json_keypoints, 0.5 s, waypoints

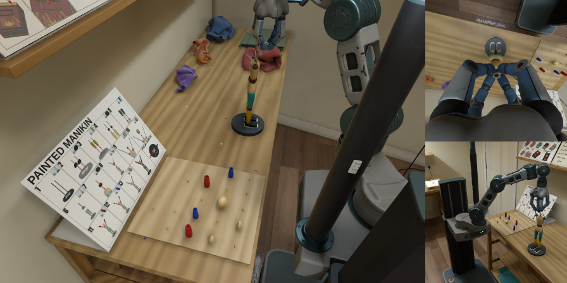R 479 383 365, -1 0 -100, -84 54 0, 15, tips 0 -17 158, 18 0 157, 0 17 158, -17 0 158. Base. Camera -446 306 758, 70 20 -68, 28 -96 0
{"arm": {"points": [480.0, 383.2, 485.1, 494.2, 373.3, 365.1, 464.6, 392.4, 365.2], "thumb": [0.0, -16.8, 157.5], "index": [17.8, 0.0, 157.3], "middle": [0.0, 17.5, 158.1], "ring": [-17.0, 0.0, 157.8]}, "base": [0.0, 0.0, 0.000]}

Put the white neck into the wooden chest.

{"arm": {"points": [473.8, 412.4, 471.2, 487.4, 403.6, 351.2, 460.2, 421.1, 351.2], "thumb": [0.0, -16.5, 156.8], "index": [16.3, 0.0, 157.1], "middle": [0.0, 16.1, 157.6], "ring": [-14.9, 0.0, 157.4]}, "base": [0.1, 0.0, 0.000]}
